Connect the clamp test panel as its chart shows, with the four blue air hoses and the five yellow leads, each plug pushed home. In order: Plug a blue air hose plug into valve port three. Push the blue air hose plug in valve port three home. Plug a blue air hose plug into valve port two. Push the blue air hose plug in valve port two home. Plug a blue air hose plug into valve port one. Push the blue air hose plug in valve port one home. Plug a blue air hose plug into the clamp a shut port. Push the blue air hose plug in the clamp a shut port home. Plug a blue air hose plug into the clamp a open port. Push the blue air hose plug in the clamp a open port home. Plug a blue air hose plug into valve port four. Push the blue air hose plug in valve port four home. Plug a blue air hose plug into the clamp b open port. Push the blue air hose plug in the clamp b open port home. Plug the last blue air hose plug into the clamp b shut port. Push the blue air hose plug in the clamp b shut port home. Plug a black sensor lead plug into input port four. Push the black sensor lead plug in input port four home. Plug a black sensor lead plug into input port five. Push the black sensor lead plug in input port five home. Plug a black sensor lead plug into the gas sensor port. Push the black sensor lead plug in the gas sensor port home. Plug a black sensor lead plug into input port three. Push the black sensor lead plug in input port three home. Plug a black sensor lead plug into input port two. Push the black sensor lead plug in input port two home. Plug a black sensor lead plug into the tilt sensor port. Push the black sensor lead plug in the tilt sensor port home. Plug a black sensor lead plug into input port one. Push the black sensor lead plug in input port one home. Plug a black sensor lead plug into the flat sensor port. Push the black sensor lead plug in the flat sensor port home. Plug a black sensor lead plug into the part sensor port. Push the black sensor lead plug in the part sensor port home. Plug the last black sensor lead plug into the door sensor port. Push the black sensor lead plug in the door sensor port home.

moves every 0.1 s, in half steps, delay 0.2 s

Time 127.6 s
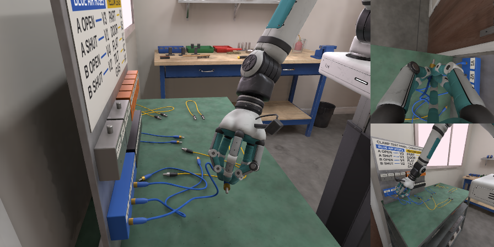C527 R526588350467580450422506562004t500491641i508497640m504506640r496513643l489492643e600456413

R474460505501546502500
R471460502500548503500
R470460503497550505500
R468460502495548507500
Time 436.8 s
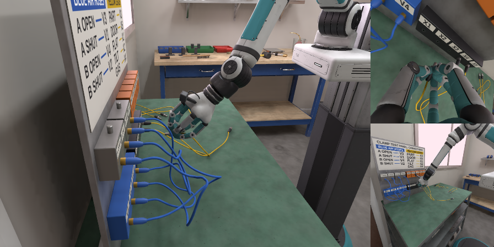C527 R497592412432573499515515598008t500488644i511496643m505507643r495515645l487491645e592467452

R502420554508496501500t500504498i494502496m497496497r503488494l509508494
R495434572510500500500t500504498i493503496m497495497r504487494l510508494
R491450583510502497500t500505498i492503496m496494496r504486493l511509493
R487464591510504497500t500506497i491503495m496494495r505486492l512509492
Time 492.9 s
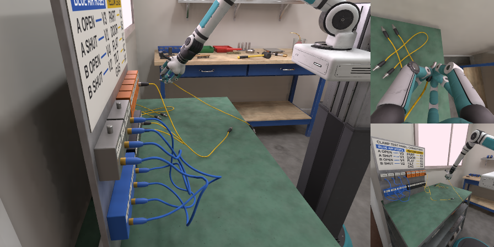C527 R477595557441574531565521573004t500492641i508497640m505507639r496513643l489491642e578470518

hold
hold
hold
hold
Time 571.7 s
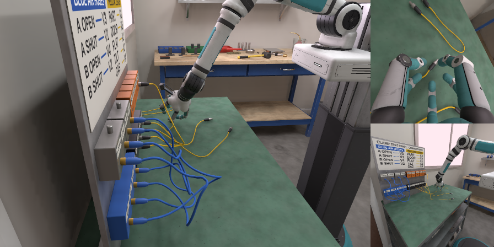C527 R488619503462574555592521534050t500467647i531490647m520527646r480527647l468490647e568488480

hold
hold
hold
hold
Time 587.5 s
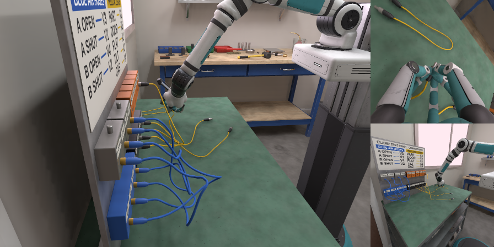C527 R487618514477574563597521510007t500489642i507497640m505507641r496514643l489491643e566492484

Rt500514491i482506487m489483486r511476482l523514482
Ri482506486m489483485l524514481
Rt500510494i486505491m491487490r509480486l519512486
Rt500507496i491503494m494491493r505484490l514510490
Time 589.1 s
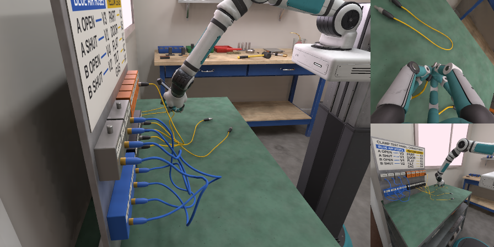C527 R487618514477574563597521510007t500489643i507497641m504507642r495515644l489492644e566492484

Rt500512492i485505489m491486489r509479485l520512485
Rt500513492i484506489m490485488r510478485l521513484
Rt500513491i484506488m490485487r510477483l522513483
Rt500514491i483506487m489484486r511477483l523513482
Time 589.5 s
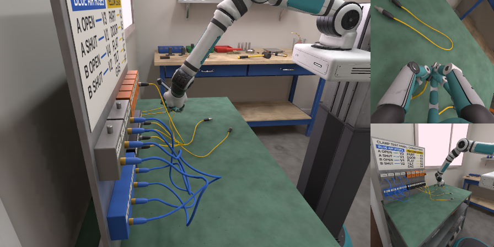C527 R487618514477574563597521510007t500489643i506497641m504507642r496514644l489492644e566492484

Rt500515490i482506485m489483485r512476481l523514481
Ri481507485m488482484r512475481l524514480
Rt500516489i480507484m488482483r513474479l525514479
Ri480507483m487481482l526514478
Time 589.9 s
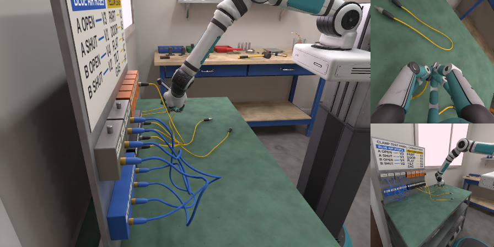C527 R487618514477574563597521510006t500490643i506498641m504507642r496514644l489492644e566492484

Rt500517488i479507482m487480481r514473477l527515477
Rt500518487i478507481r514472476l527515476
Ri478508480m486479479l528515475
Rt500518486i477508480r515471475
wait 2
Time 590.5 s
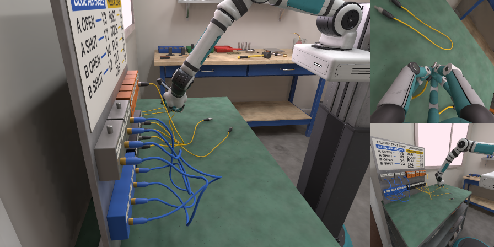C527 R487618514477574563597521510006t500490643i506498641m504507642r496514644l490492644e566492484

Rt500518487l528516475
hold
hold
hold
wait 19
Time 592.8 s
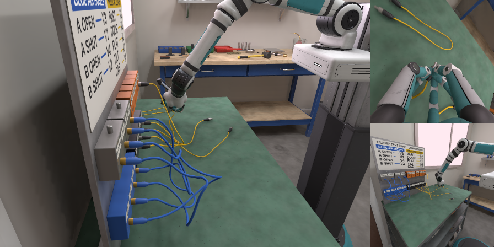C527 R487618514477574563597521510005t500490643i506498641m504507641r496514644l490492644e566492484

hold
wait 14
R513474485500490497500
R524450469501480494500
R532432460501474492500
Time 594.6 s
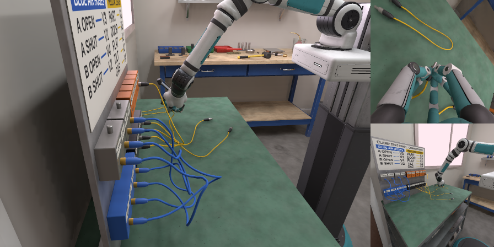C527 R487618514477574563597521510005t500490643i506498641m504507641r496514644l490492644e566492484

R536430459501472489500
R535428457501468489500
R533428454501466489500
R532430450503464490500
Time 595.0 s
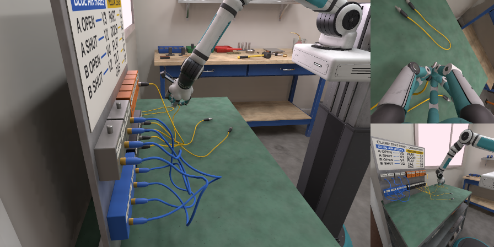C527 R493605505470575559595515528005t500490643i506498641m504507641r496514644l490492644e573477481

R529432447501462492500
R526436442502460493500
R524438440503458495500
R522442437503458495500
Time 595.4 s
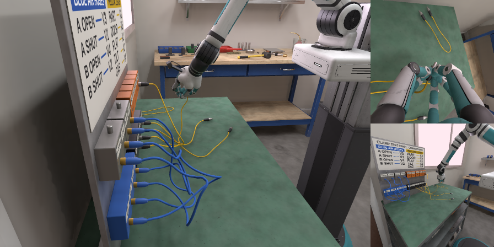C527 R499590494461577550584508554005t500490643i506498641m504507641r496514644l490492644e584461479

R521444436503458495500
R518448432503458498500
R517450428504458499500
R515454428504458499500
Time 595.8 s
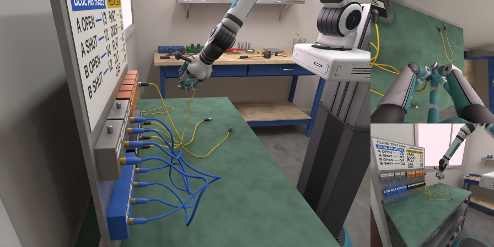C527 R504577479449577538563503578005t500490643i506498641m504507641r496514644l490492644e596449477

R509456427503460500500
R499462424502464503500
R488468423502466503500
R475480423502470503500
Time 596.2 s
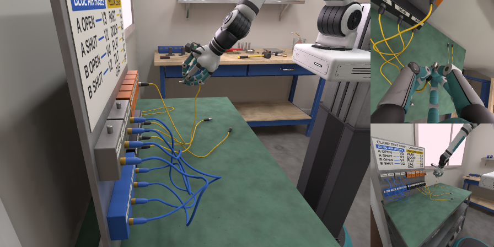C527 R506567462440576523536500593005t500490643i506498641m504507641r496514644l490492644e606443476

R462492426502476503500
R445502436501486504500
R434508448500494503500
R430510466
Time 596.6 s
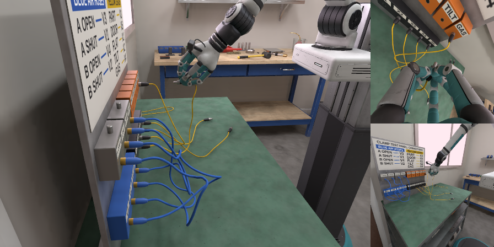C527 R501563445434574511514498599005t500490643i506498641m504507641r496514644l490492644e605444473

R430510481
R440506491
R454504496
R474500500
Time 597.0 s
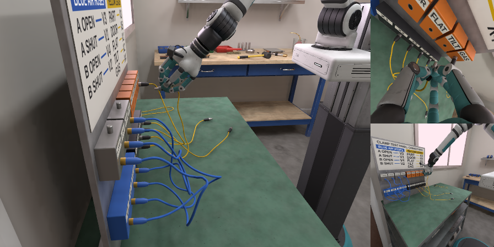C527 R485566436433574510512498599005t500490643i506498641m504507641r496514644l490492644e596453467

hold
R500496503
hold
R502498503
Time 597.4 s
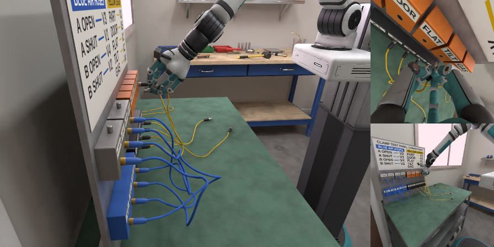C527 R478567435433574509512498599005t500490643i506498641m504507641r496514644l490492644e592457466

hold
hold
hold
hold
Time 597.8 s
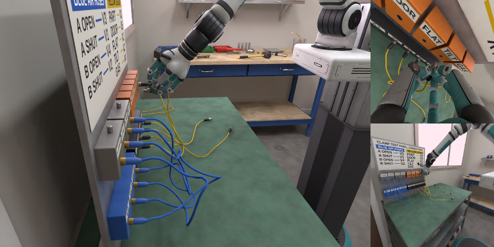C527 R478567435433574509511498599005t500490643i506498641m504507641r496514644l490492644e592457466

hold
hold
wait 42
R496494501500502500500
R487492500499504498500
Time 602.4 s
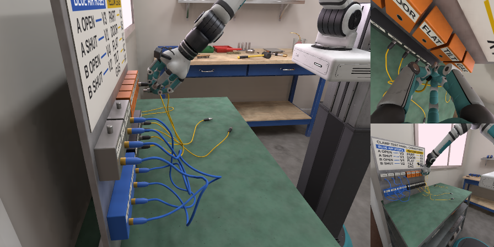C527 R478567435433574509511498599005t500490643i506498641m504507641r496514644l490492644e592457466

R484494500499504498500
R488496501498504501500
R491494502
R494494502
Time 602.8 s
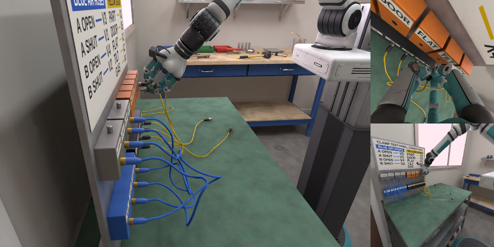C527 R475566434434574511514498599005t500490643i506498641m504507641r496514644l490492644e590459466

R495496504
R497498502
R498498501
R500498503
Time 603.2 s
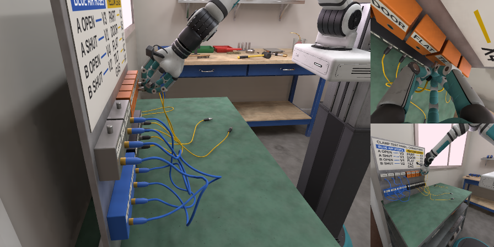C527 R473566434433574511515499599005t500490643i506498641m504507641r496514644l490492644e590460466

R500498503
R500498503
R500498503
hold
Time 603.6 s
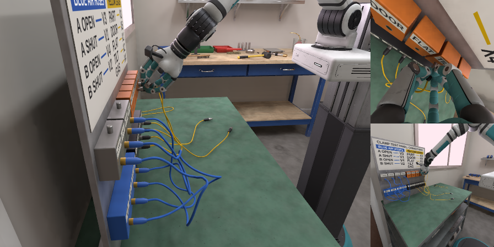C527 R473566434433574511515499599005t500490643i506498641m504507641r496514644l490492644e589460466

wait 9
R500498503
hold
R500496503
R498496501
R498496501500500503500
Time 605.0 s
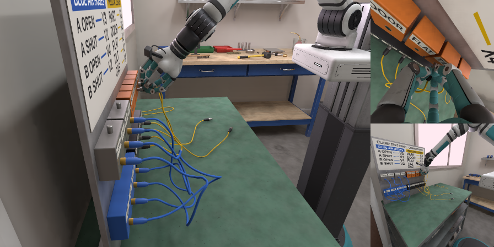C527 R472566434433574511515499599005t500490643i506498641m504507641r496514644l490492644e589461466

R497496502501500507500
R497494502498498514500
R497496502498496520500
R501496504498494524500
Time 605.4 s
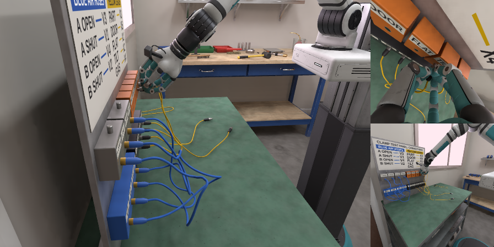C527 R472565434432572511515499599005t500490643i506498641m504507641r496514644l490492644e589461466

R501496504498494527500
R501498504497494525500
R501498502497494525500
R500496503498496520500
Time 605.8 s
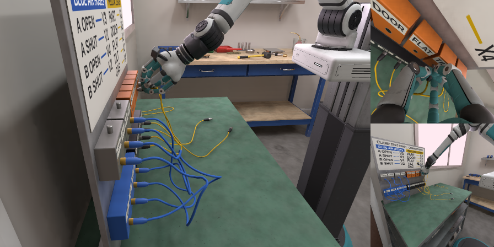C527 R472565434421561507511502599005t500490643i506498641m504507641r496514644l489492645e590460466

hold
hold
hold
hold
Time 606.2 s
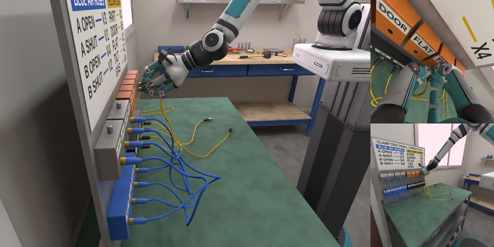C527 R472566434414551504507505600005t500490643i506498641m504507641r496514644l490492644e589461465

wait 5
R498492501m486479480r515472475l529515474
R498490501t500513490i483506486m489484485r512477481l524512480
R498488501t500502498i498501498m498496497r503489493l508507493
R498488501t500493503i509497505m506506504r496500501l496502501
R498490501t500489504i515496506m509511505r493505502l490500502
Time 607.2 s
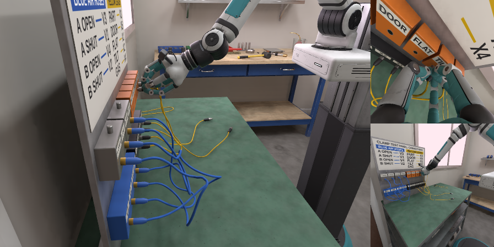C527 R472565434414551504507505600005t500490643i506498641m504507641r496514644l490492644e589460465

Rt500487503i517496505m510513505r491507502l487499502
Rt500489501m508510502r490507501l487500501
Rt500494500i507498501m505506501
Rr497502500l497500500
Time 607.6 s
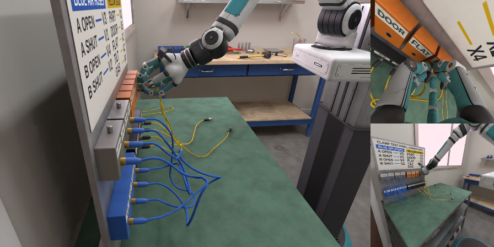C527 R471564434414551504507505600028t500478647i520494646m512517646r489519646l480492646e590460465

Rt500499500i502499500m501502500
R508500504500498503500t500497500i503499500m502503500r499501500l499499500
R514504505500496503500i503499500
R509512505500496503500
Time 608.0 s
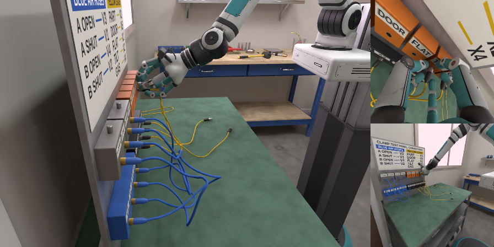C527 R471564434414550504507505600038t500473646i525492647m516521646r484522646l474492646e590460465

R502516506t500502500i498500500m499499500r501499500l502501500
R501514507t500505500i495501500m497496500r503497500l504502500
R502506506
Rt500505500i495502500m497496500r503496500l505501500
